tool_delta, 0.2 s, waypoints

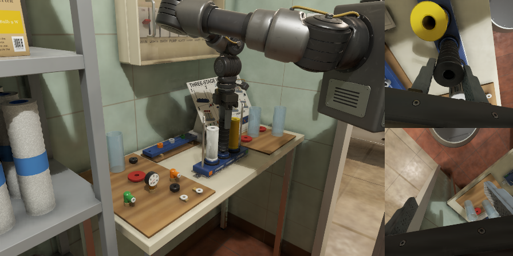R 576 58 966, 0 100 0, -95 0 -31, 110. L 122 327 965, 0 100 0, 29 0 -96, 43. Base. Camera 481, 0 34 94, 100 -1 0

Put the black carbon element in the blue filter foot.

R500500500 L500500510500500500491 B500500500
